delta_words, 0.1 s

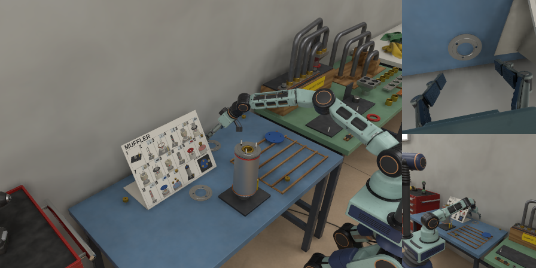R 63 1048 1546, -47 81 34, -58 0 -81, 120. Base. Camera 1144, 0 57 82, 100 0 0

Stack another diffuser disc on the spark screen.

R left 6 down 8 away 5 tipaway 1 cw 1 tipleft 1
